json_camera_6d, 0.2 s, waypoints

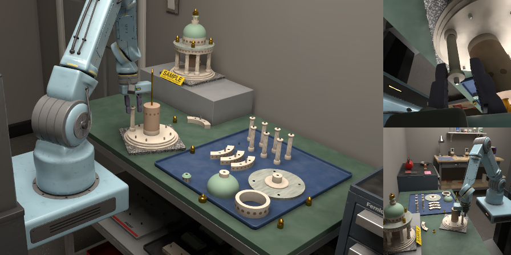R -204 -60 1600, 3 96 27, 90 -14 42, 27. Camera 729, 5 -91 -42
{"arm": {"position": [-0.204, -0.060, 1.600], "rotation": [-0.442, -0.228, 0.868, 0.897, -0.142, 0.419], "gripper": 0.027}}

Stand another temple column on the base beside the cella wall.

{"arm": {"position": [-0.205, -0.073, 1.594], "rotation": [-0.442, -0.229, 0.867, 0.897, -0.142, 0.419], "gripper": 0.027}}
